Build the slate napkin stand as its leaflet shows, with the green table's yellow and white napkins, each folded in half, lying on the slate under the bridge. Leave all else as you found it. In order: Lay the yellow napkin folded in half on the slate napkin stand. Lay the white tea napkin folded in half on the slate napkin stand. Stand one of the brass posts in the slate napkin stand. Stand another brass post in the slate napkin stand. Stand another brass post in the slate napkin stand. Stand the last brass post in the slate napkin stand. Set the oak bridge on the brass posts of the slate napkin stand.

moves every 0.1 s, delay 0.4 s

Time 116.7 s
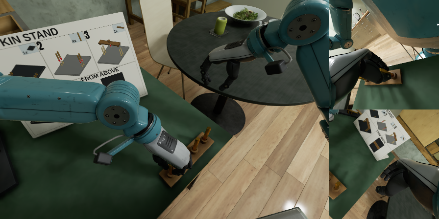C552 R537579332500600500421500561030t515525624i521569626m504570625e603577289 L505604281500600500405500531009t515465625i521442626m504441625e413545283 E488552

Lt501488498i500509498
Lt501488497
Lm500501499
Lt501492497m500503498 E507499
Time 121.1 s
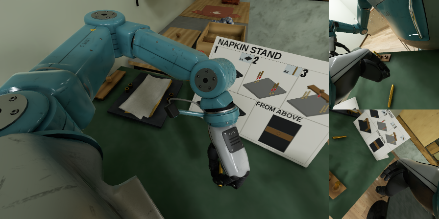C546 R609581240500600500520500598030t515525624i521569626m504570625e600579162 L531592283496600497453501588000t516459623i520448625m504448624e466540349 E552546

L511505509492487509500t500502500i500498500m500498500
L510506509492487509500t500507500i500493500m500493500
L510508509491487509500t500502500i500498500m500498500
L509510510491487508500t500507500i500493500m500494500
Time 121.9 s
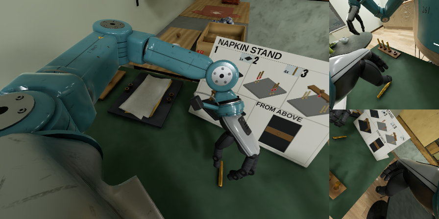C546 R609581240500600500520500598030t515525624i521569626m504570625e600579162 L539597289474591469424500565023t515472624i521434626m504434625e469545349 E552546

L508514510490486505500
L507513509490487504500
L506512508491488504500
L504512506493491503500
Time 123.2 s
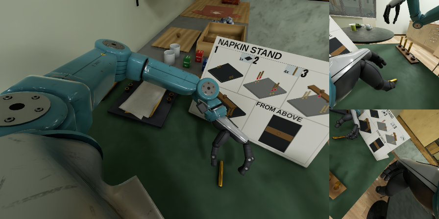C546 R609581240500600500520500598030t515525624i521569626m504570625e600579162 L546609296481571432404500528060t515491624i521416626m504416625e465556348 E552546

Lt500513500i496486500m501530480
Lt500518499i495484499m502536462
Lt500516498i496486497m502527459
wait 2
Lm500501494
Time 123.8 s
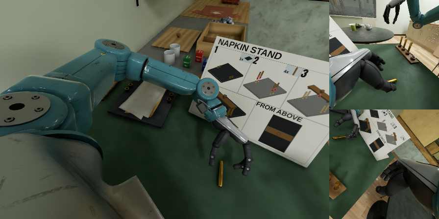C546 R609581240500600500520500598030t515525624i521569626m504570625e600579162 L546609296481571432404500528062t515499625i518406626m504438613e464556348 E552546

Lm500500495
Lt501497501i500499500m500499496
L500501498
L499503496t500494501i500501500
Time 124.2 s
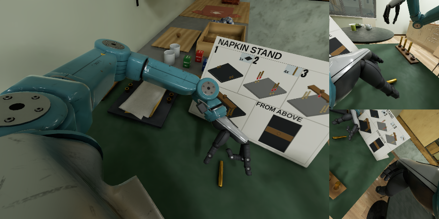C546 R609581240500600500520500598030t515525624i521569626m504570625e600579162 L546609296481571432404500528069t515512623i515399625m506457579e464556348 E552546

L497505494t500493501i500504501
L496506493t500492500i500507500
L496506492t500490499i500511498
L496506491t500490495i500510495
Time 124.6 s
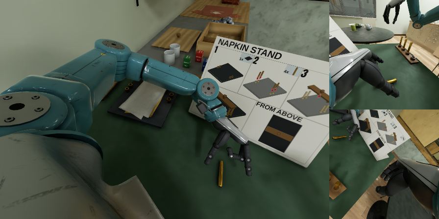C546 R609581240500600500520500598030t515525624i521569626m504570625e600579162 L546609296481571432404501528067t515510624i515398625m506456574e465556348 E552546

L496507491t500488489i500511488
L496507492t501489489i500508492
L496507491t500494499i500504500m500500499
L496507491t499500498i499501496m500500501
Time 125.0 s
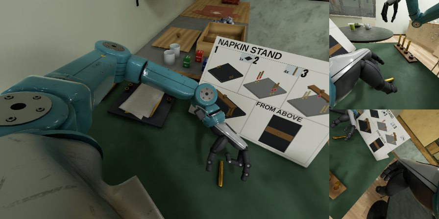C546 R609581240500600500520500598030t515525624i521569626m504570625e600579162 L544611293481571432404500528051t515498624i515409625m506456574e464557348 E552546

L497507492t500496492i501506491
L498508494500500501500t501493490i501508490m500500501e503500500
L499513496t501492493i502509495e504503499
L499518499t501493498e503508498
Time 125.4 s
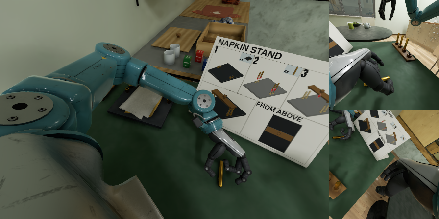C546 R609581240500600500520500598030t515525624i521569626m504570625e600579162 L542614289481571432404500528034t516486617i515418618m506456574e464559347 E552546

L499518500t501497499i501505500e502509498
L500513501i500504500
L500508500i500503500
L498507501t500498500
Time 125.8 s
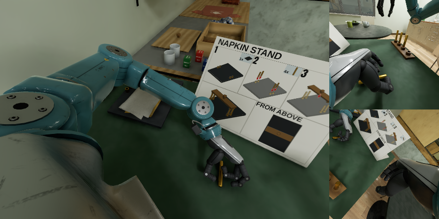C546 R609581240500600500520500598030t515525624i521569626m504570625e600579162 L541619287480571432404500528023t516480607i517428608m506456575e465560347 E552546

Lt500496500
Lt499499500i500502500
Lt500498499i501504499m500501499
Lt500496499i501507498m500500497
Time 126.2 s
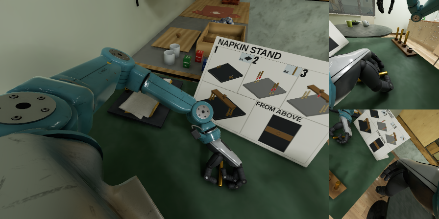C546 R609581240500600500520499598030t515525624i521569626m504570625e600579162 L542622287480571433404500528018t517477606i517433608m506456572e466562347 E552546

hold
Lt500495499i501505499m500500497
Lt499495499i500504499m500500497
Lt499495499m500500497
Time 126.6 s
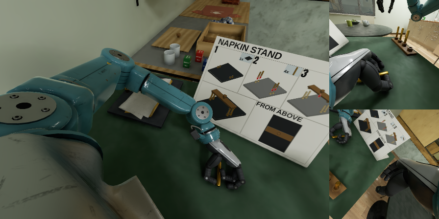C546 R609581240500600500520500598030t515525624i521569626m504570625e600579162 L542623287480571432404500528015t517475606i518435607m506456574e466563346 E552546

L500500500t500495499i500503500m500500497
Lt500495499i500503500m500500497
Lt500495499i500503500m500500497
Lt500495499i501504500m500500497
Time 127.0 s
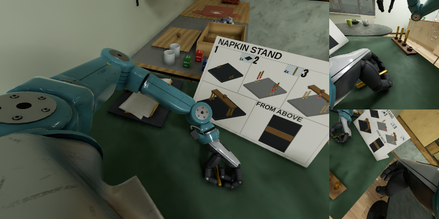C546 R609581240500600500520500598030t515525624i521569626m504570625e600579162 L541623287480571432404500528007t518471605i519441606m506456570e465563346 E552546

Li501504499m500500497
L500499500m500500497
L500496500
L500492499t499497498
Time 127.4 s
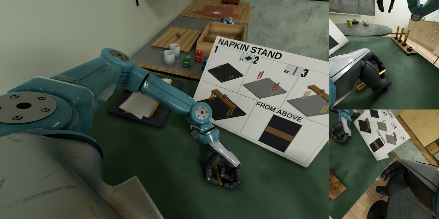C546 R609581240500600500520500598030t515525624i521569626m504570625e600579162 L541623287480571432404500528003t518467605i519443606m506455566e465563346 E552546

L501489500t499500500i500502499
L500486500m500500501
L500482500t500501500m500500502
L500479500t500499500i500503499m500500503
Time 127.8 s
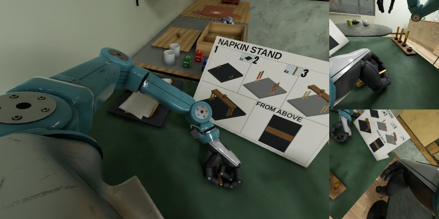C546 R609581240500600500520500598030t515525624i521569626m504570625e600579162 L541622287480571432404500528002t518466606i519443607m506455563e465562346 E552546

L500478500
L500478500
L500478500t500498499
L500478500i501503499e499487502
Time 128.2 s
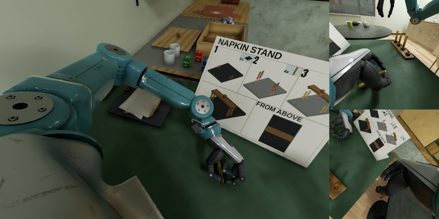C546 R609581240500600500520500598030t515525624i521569626m504570625e600579162 L541616287480571432404500528002t518467606i519443607m506455564e464559347 E552546

L500480500
L500484500
L500492500
Lt501497498m500501501
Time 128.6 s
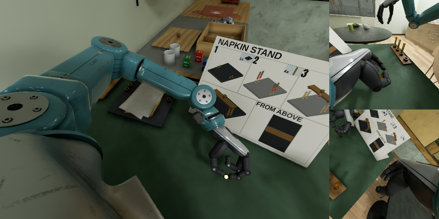C546 R609581240500600500520500598030t515525624i521569626m504570625e600579162 L541606287480571432404500528002t518466607i519444607m506455566e462555348 E552546

L500500500i500504498
Lt501496498m500500499
Li500505497m500499498
Lt500495498i501506497m500500497
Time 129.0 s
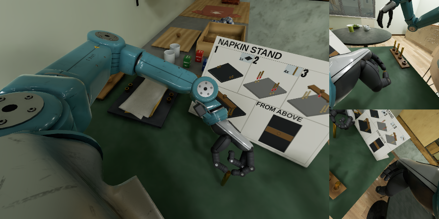C546 R609581240500600500520500598030t515525624i521569626m504570625e600579162 L541601287480571432404500528002t518466607i519444608m506455566e462551349 E552546

Lt500494497m500499498
hold
Lm500499499
L500500500500500498500
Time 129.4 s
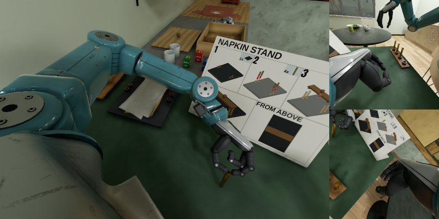C546 R609581240500600500520500598030t515525624i521569626m504570625e600579162 L541601287480571432404500528002t518466607i519444608m506455565e462551349 E552546

L500501500501500496500
L500502500501500495500
L500502500501500495500
hold
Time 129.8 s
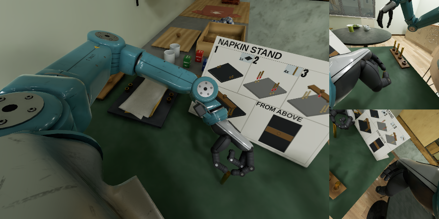C546 R609581240500600500520500598030t515525624i521569626m504570625e600579162 L541601287480571432404500528002t518466607i519444608m506455563e462551349 E552546

hold
L500500500
hold
hold
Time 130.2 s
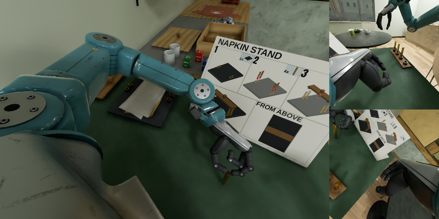C546 R609581240500600500520500598030t515525624i521569626m504570625e600579162 L541602287485573433404506528002t518466607i519444608m506455563e460552348 E552546

hold
L500501500
hold
L500502500
L500502500
L500502500
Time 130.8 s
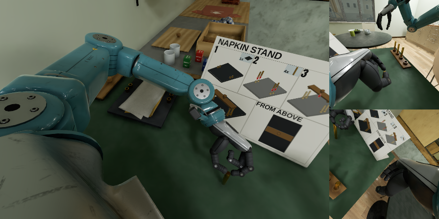C546 R609581240500600500520500598030t515525624i521569626m504570625e600579162 L541602287485573433404506528002t518466607i519444608m506455563e460553348 E552546

hold
L500501500
L500501500
L500501500
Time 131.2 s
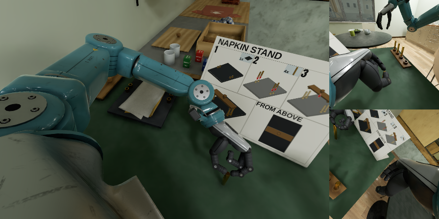C546 R609581240500600500520500598030t515525624i521569626m504570625e600579162 L541603287485573433404506528002t518466607i519444608m506455563e460553348 E552546

L500501500
L500501500
L500501500
hold
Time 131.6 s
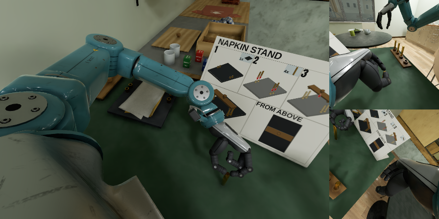C546 R609581240500600500520500598030t515525624i521569626m504570625e600579162 L541603287485573433404506528002t518466607i519444608m506455563e460553348 E552546

hold
hold
L500501500
hold
L500502500
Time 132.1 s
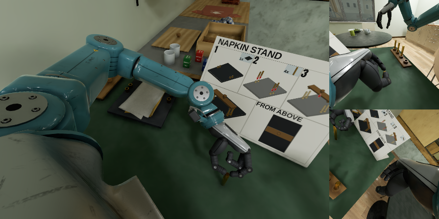C546 R609581240500600500520500598030t515525624i521569626m504570625e600579162 L541604287485573433404506528002t518466607i519444608m506455563e460554348 E552546

hold
hold
hold
hold
L501500500499500502500
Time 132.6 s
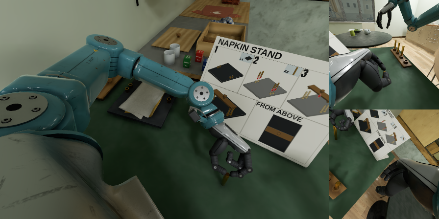C546 R609581240500600500520500598030t515525624i521569626m504570625e600579162 L542604287485573433404506528002t518466607i519444608m506455563e460554348 E552546

L503500501498500503500
L504500502497500505500
L504501502497500506500
L504501502497500505500
L504501502498500504500
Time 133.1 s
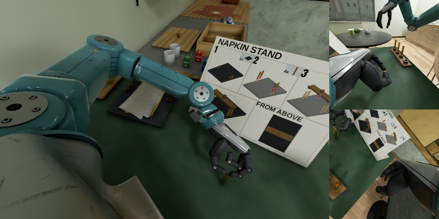C546 R609581240500600500520500598030t515525624i521569626m504570625e600579162 L542604287484572433404505528002t518466607i519444608m506455563e460554348 E552546

hold
L500500500499500501500
hold
hold
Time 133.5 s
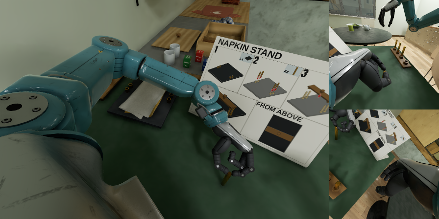C546 R609581240500600500520500598030t515525624i521569626m504570625e600579162 L543604288479568430404499528002t518466607i519444608m506455563e464555348 E552546

hold
Lt500497498i501503498
Lt500501500i500501500
Li500499500
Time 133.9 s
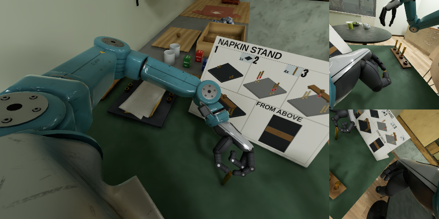C546 R609581240500600500520500598030t515525624i521569626m504570625e600579162 L543604288478566429404498528002t518466607i519444608m506455563e465555348 E552546

Lt500502500i500498500
Lt500503500i499497500
Li499494500m500501505
Lt499501500m500500506
Lt500499500m500500506
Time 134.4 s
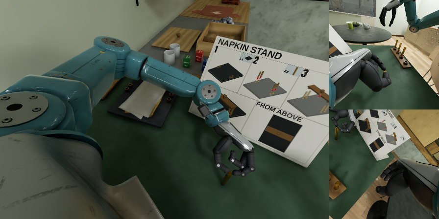C546 R609581240500600500520500598030t515525624i521569626m504570625e600579162 L543604288478566429404498528003t518467607i519444608m506455563e464555348 E552546

Lt499503500i499495500m500500506
Lt499507500i499492500m500500502
Lm500500502
Lm500501503
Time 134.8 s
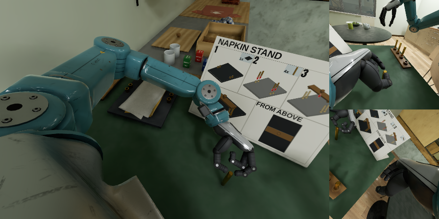C546 R609581240500600500520500598030t515525624i521569626m504570625e600579162 L543604288478567429404498528008t518470607i518439608m506455567e464555348 E552546

hold
hold
hold
hold
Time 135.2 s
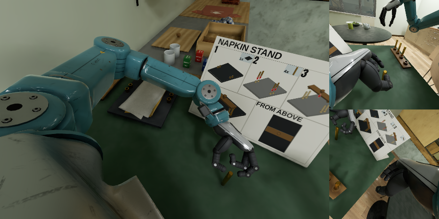C546 R609581240500600500520500598030t515525624i521569626m504570625e600579162 L543604288478567429404498528017t517475607i517431608m506455571e464555348 E552546

L500491500
L500483500501501500500
L500483500504504499500e504486502
L501489499508507497500
L501493499511510496500
L500495499512512495500
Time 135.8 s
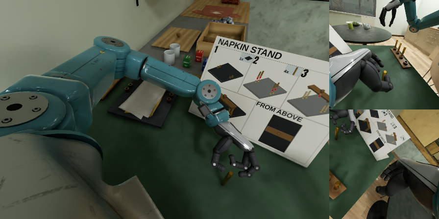C546 R609581240500600500520500598030t515525624i521569626m504570625e600579162 L543603288478566429404498528019t517477607i517430608m506456574e464554348 E552546

L500495499512512494500
L500496499512512493500
L500496499512513493500
L500496499512513492500
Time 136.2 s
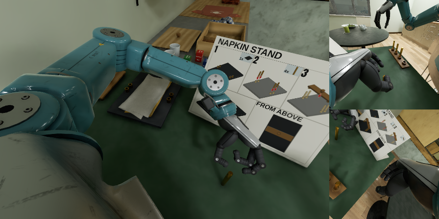C546 R609581240500600500520500598030t515525624i521569626m504570625e600579162 L543598288474574438407498536019t517477607i517430608m506456574e467549349 E552546

L500496498512512491500
L499496498511512491500e505488499
L499496499511512491500
L499497499510512490500
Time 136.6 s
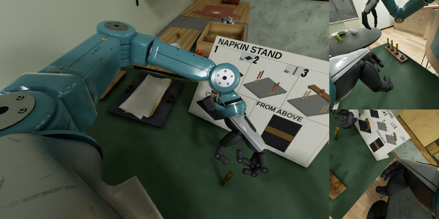C546 R609581240500600500520500598030t515525624i521569626m504570625e600579162 L543596288472586458415498553019t517477607i517430608m506456574e471545349 E552546

L499498499510512490500
L498497499509512490500
L498496499508512490500
L499497500507511490500
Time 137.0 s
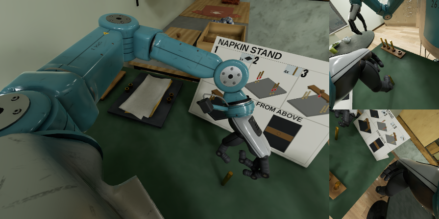C546 R609581240500600500520500598030t515525624i521569626m504570625e600579162 L543595289479595478426499567019t517477607i517430608m506456574e474541348 E552546

L499498500506508492500
L499499500504506494500
hold
hold
